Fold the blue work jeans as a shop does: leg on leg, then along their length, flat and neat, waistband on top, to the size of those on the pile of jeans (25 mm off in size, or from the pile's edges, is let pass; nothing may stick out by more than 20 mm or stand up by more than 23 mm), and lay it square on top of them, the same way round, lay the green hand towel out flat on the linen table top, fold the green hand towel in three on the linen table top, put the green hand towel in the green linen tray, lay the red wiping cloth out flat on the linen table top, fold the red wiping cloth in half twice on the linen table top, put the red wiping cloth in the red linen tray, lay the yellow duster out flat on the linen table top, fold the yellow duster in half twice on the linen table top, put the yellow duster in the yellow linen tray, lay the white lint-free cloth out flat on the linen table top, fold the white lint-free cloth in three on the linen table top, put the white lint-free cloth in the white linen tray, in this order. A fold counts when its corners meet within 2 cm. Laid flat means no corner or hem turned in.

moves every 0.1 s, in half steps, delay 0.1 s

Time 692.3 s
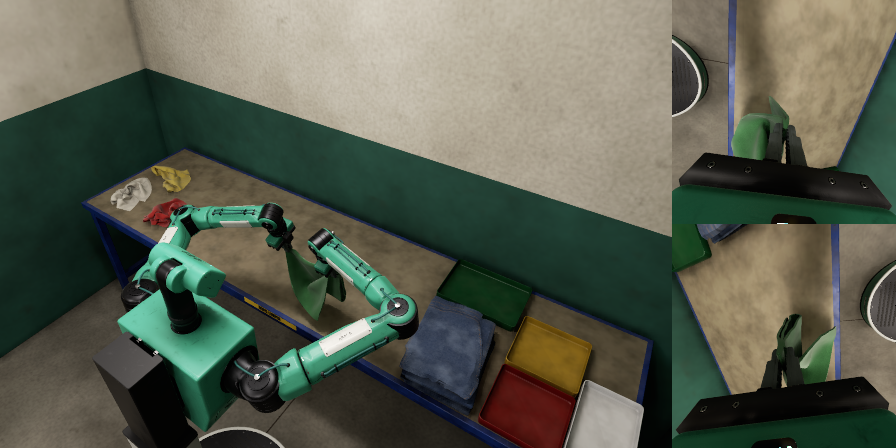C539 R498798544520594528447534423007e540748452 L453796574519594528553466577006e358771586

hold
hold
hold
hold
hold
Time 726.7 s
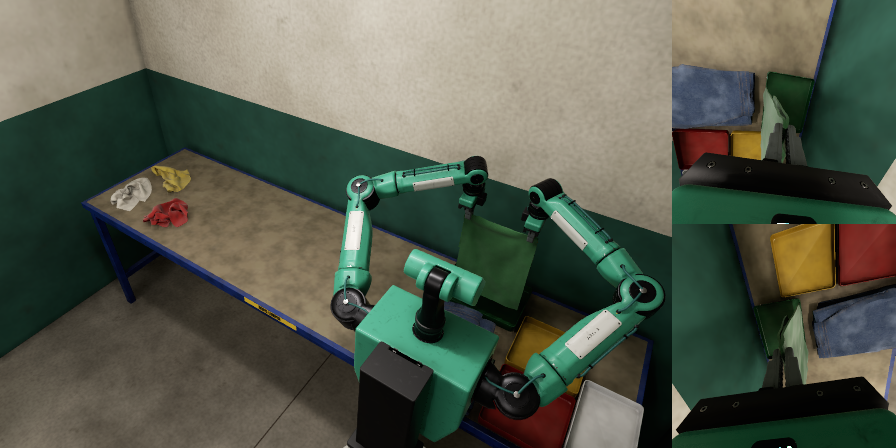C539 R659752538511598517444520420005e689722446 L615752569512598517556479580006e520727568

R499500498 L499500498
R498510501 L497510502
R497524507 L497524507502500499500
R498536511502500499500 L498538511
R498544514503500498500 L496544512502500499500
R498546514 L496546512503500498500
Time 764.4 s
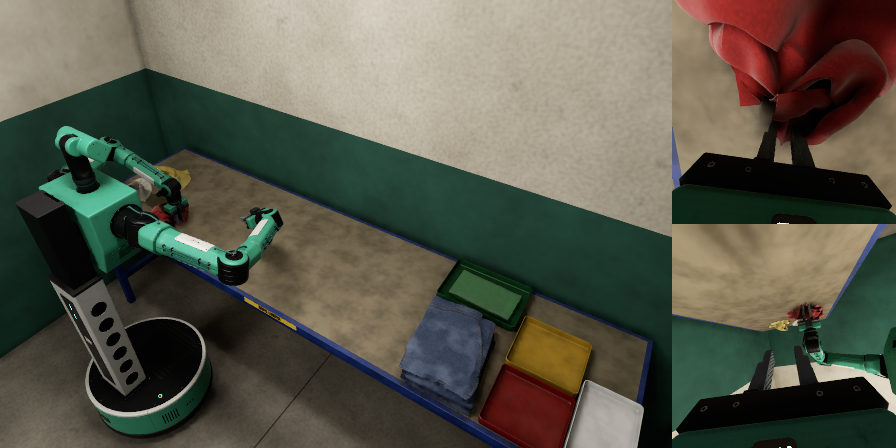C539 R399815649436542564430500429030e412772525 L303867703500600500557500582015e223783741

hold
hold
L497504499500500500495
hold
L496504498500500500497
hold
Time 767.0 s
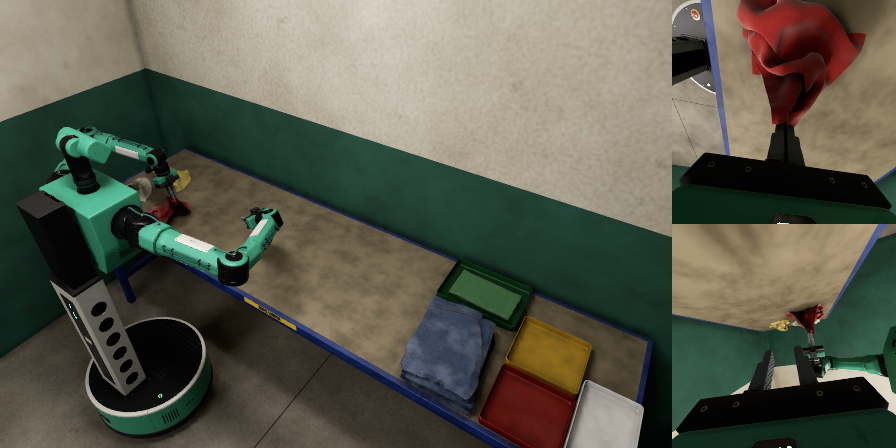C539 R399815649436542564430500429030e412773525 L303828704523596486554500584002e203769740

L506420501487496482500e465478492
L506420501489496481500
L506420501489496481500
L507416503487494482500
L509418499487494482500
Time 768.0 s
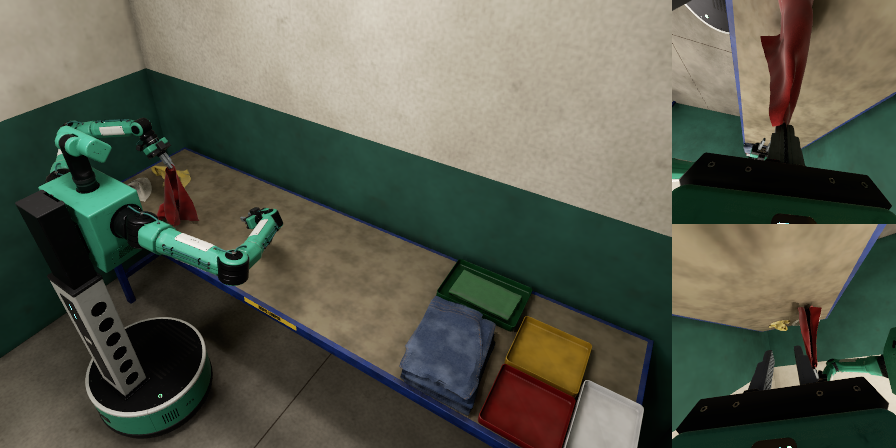C539 R399815649436542564430500429030e412772525 L311784704555579472545500589002e191760737

L525422490490494482500
L525420490493494483500
L523418491493492483500
L523420491492492481500
L523420491492494481500e513480501
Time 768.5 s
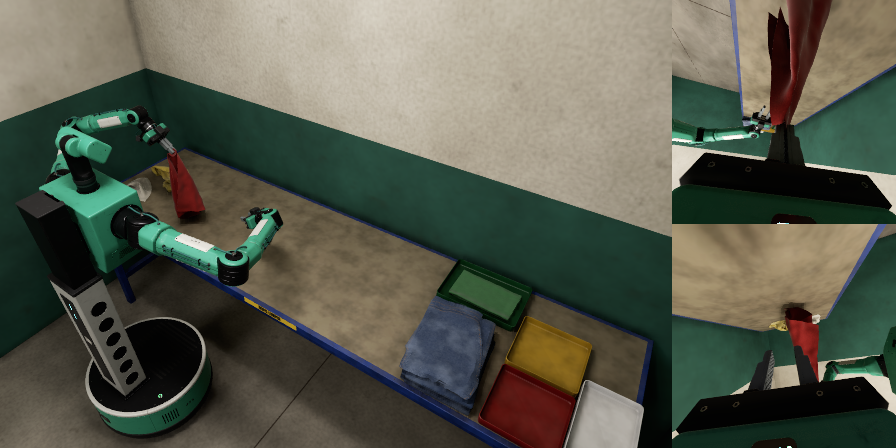C539 R399815649436542564430500429030e412773525 L318763702568567471540500592002e194755737

L523420491493494483500
L523420491493494483500
L522426490493494483500
L517436493494494485500
L511454495495496489500
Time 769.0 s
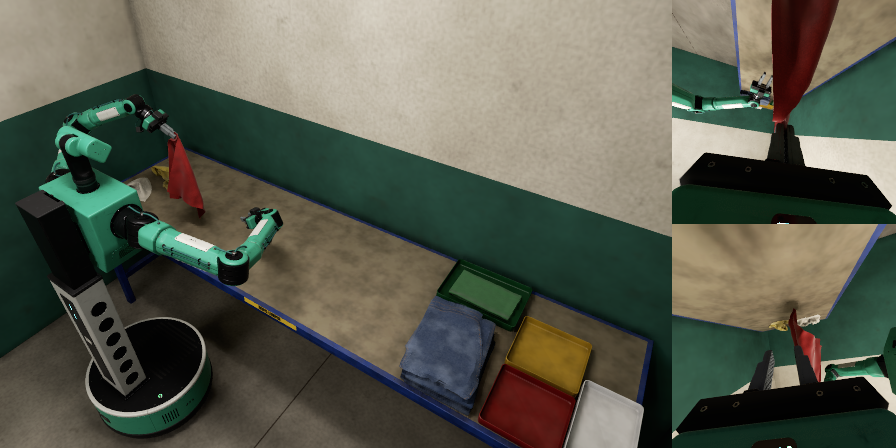C539 R399815649436542564430500429030e412772525 L325742699579554471535500594002e198750738

L505474497
hold
hold
hold
hold
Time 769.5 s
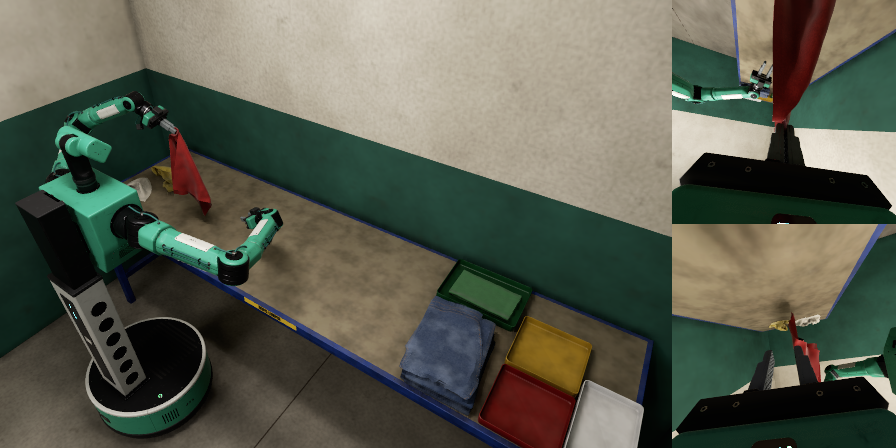C539 R399815649436542564430500429030e412772525 L327738699581550471534501594002e200749738

hold
hold
hold
hold
hold
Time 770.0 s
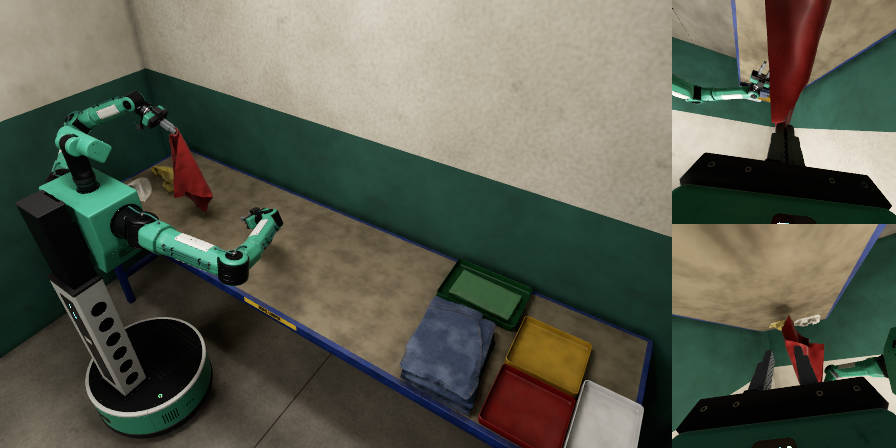C539 R399815649436542564430500429030e412772525 L327738699581550471534501594002e200749738

hold
hold
hold
hold
hold
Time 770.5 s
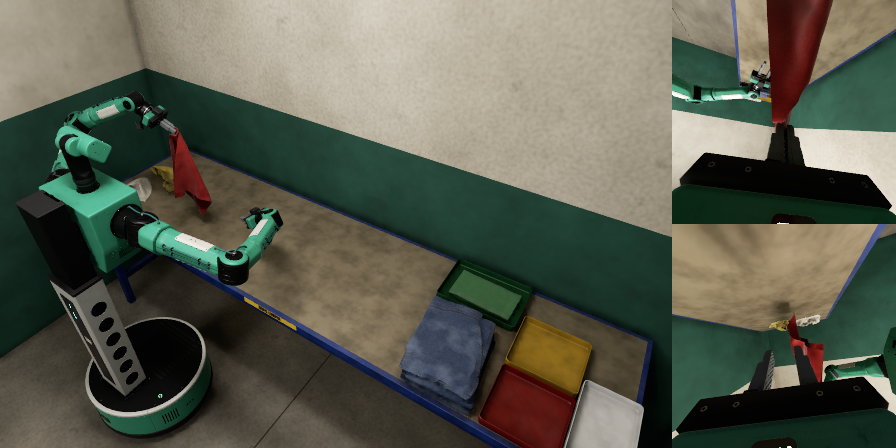C539 R399815649436542564430500429030e412772525 L326738699581550471534501594002e200749738

hold
hold
hold
hold
hold
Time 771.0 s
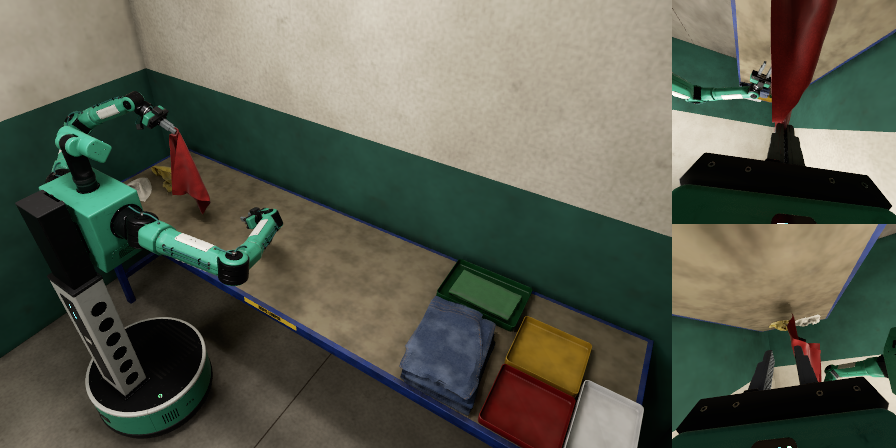C539 R399815649436542564430500429030e412772525 L326738699581550471534501594002e200749738

hold
hold
hold
hold
hold
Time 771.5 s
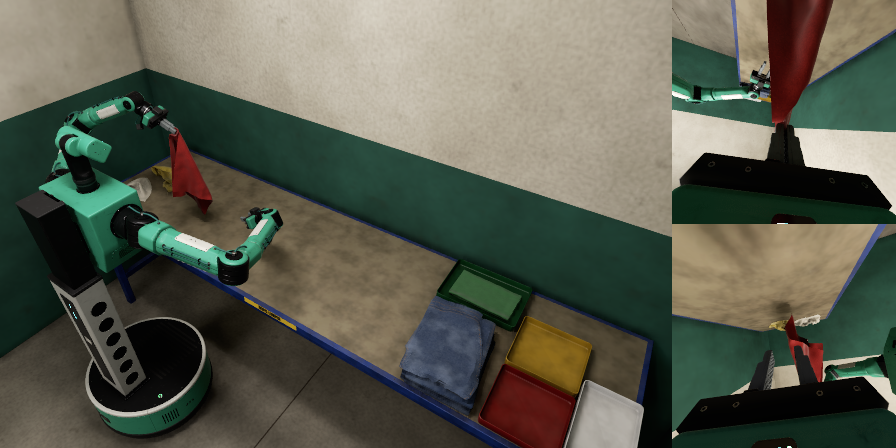C539 R399815649436542564430500429030e412772525 L326738699581550471534501594002e200749738

hold
hold
hold
hold
hold
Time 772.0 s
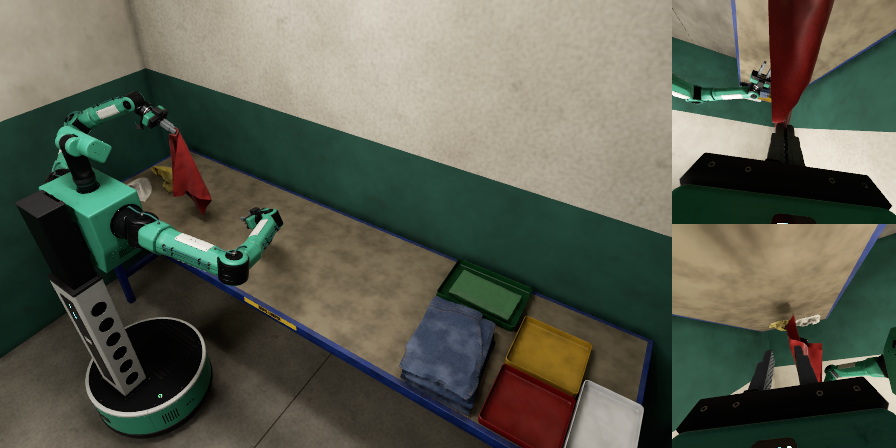C539 R399815649436542564430500429030e412772525 L326738699581550471534501594002e200749738

hold
hold
hold
hold
hold
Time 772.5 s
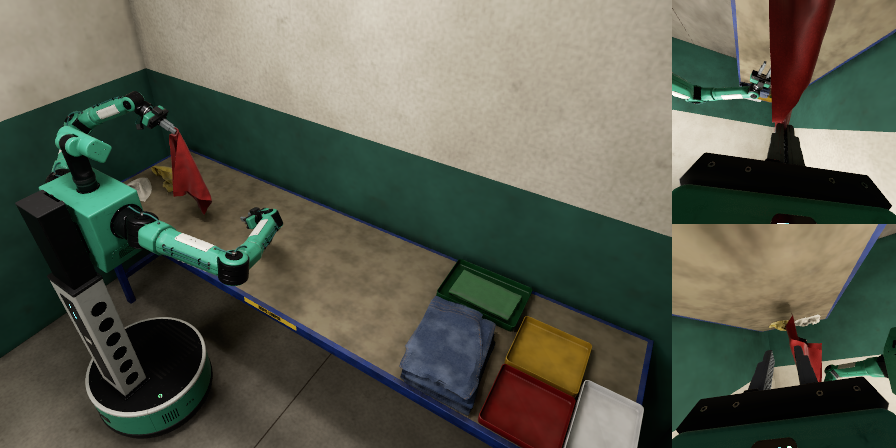C539 R399815649436542564430500429030e412772525 L326738699581550471534501594002e200749738

hold
hold
hold
hold
hold
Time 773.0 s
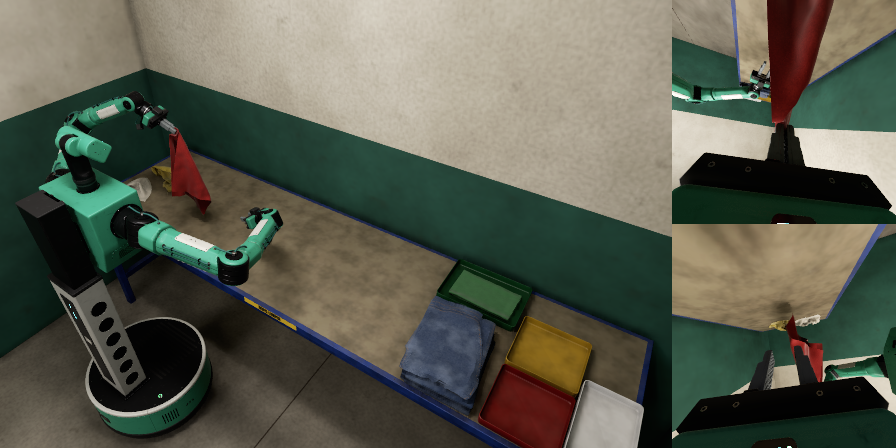C539 R399815649436542564430500429030e412772525 L326738699581550471534501594002e200749738

hold
hold
hold
hold
hold
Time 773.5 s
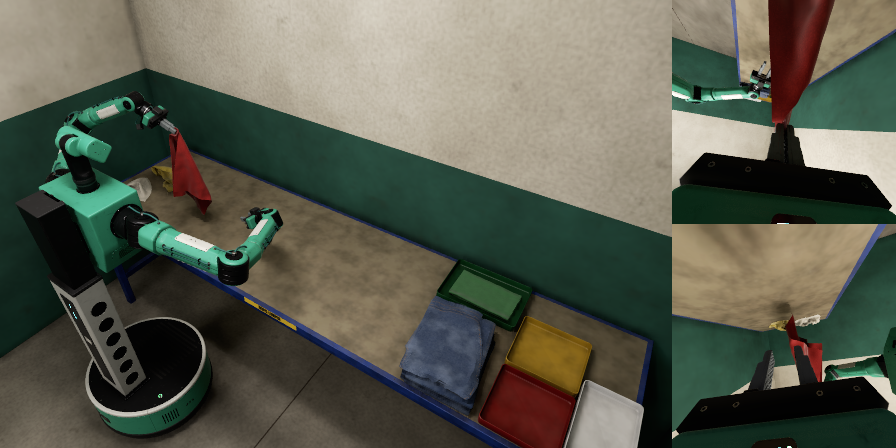C539 R399815649436542564430500429030e412772525 L326738699581550471534501594002e200749738

hold
hold
hold
hold
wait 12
R491496504501502502500 L497498502501494497500e492492496
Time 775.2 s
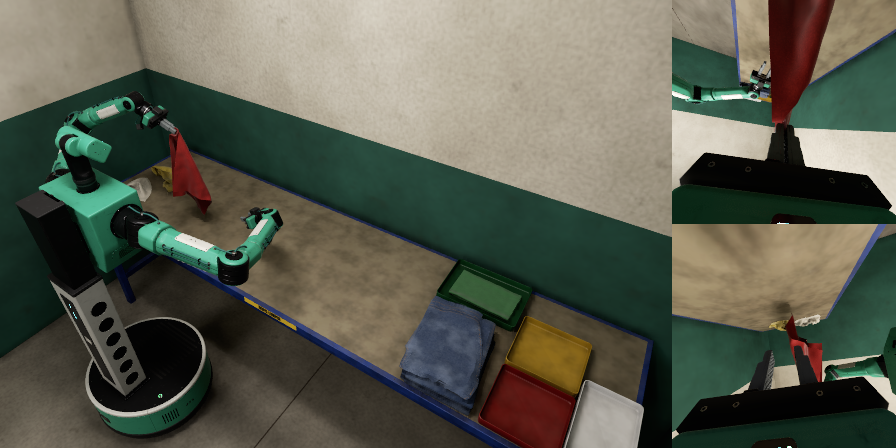C539 R399815649436542564430500429030e412772525 L326738699581550471534501594002e200749738

R484494511504504502500 L498498508501488497500
R477494516506504501500 L497496514501482497500
R475494520506504501500 L499496516501480497500
R474494523506506501500 L500498517501478497500
R474494523506506501500 L500498517501478497500
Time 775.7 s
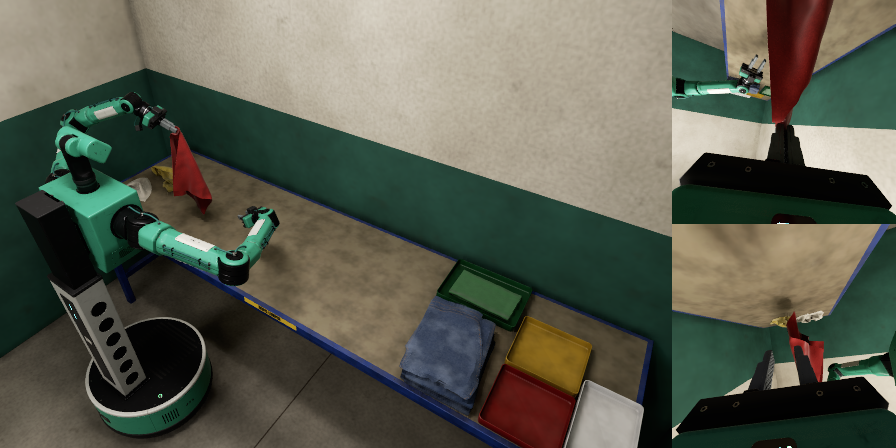C539 R395814653437539567428502431030e412773526 L327738702585549481522500597002e197746736

R473494521507506503500 L500496517501478497500
R474492518507506503500 L498496518499476496500
R475492520506506501500 L498496518499476496500
R473494521504506502500 L498496518501478497500
R473494521504506502500 L500496517501478497500
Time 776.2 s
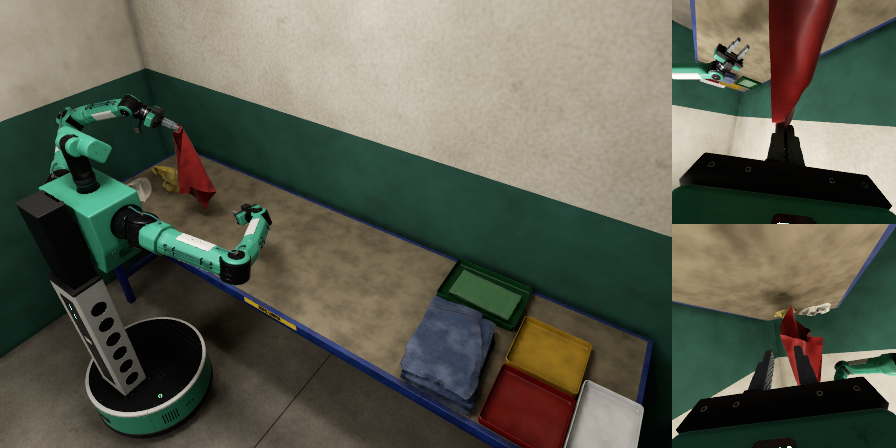C539 R388813659440535572424504435030e413774528 L328737707589546499501500600002e195742735

R473494521505506504500 L500496517501478497500e501482494
R475494520504506502500 L500496517501478497500e501482494
R474494518504506502500 L497496517502478496500e505486497
R475492520504506502500 L497496517501478497500e509488499
R473494521504506502500 L500496517501478497500e512488499
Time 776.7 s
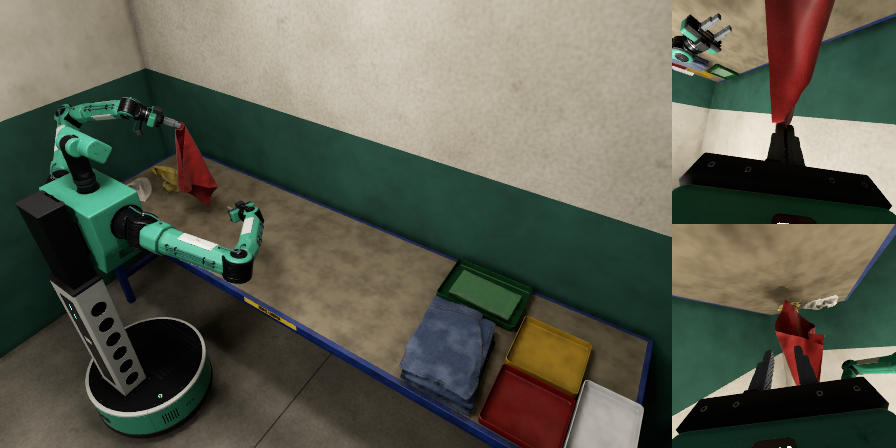C539 R382812664444530577420504440030e414776531 L328737712588544517481499598002e195738733

R475494520504508502500 L500498517501478497500e514488500
R475494520504508502500 L500496517501478497500
R475492520504506502500 L500494517502478496500
R475494520502506503500e505520518 L501496516502478496500
R475494520502506503500e504524517 L501498516502478496500
